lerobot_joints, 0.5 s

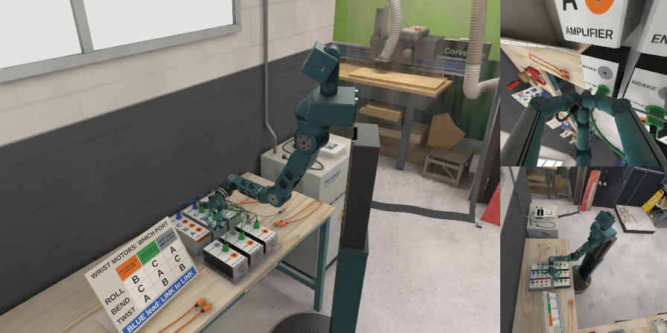R joints 25 19 72 69 -86 135, 486 17 166, -10 68 -72, -85 -44 -30, 8, tips 0 -16 152, 6 3 149, -13 7 152. Torso joints 836. Base. Camera -24 1326 1252, 22 -85 -48, -97 -24 -2
{"j1.pos": 24.9, "j2.pos": 19.1, "j3.pos": 72.5, "j4.pos": 68.5, "j5.pos": -85.8, "j6.pos": 135.3, "grip.pos": 6, "thumb_x.pos": 0.0, "thumb_y.pos": -15.9, "thumb_z.pos": 152.1, "index_x.pos": 5.9, "index_y.pos": 3.4, "index_z.pos": 148.6, "middle_x.pos": -12.8, "middle_y.pos": 7.4, "middle_z.pos": 151.6, "t1.pos": 836.5, "forward.pos": 0.0, "left.pos": 0.0, "turn_left.pos": 0.0}

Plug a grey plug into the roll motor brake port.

{"j1.pos": 25.2, "j2.pos": 17.5, "j3.pos": 73.2, "j4.pos": 68.2, "j5.pos": -83.7, "j6.pos": 132.8, "grip.pos": 0, "thumb_x.pos": 0.0, "thumb_y.pos": -9.9, "thumb_z.pos": 149.3, "index_x.pos": 4.7, "index_y.pos": 3.3, "index_z.pos": 148.4, "middle_x.pos": -5.0, "middle_y.pos": 1.0, "middle_z.pos": 147.1, "t1.pos": 836.5, "forward.pos": 0.1, "left.pos": 0.0, "turn_left.pos": 0.0}
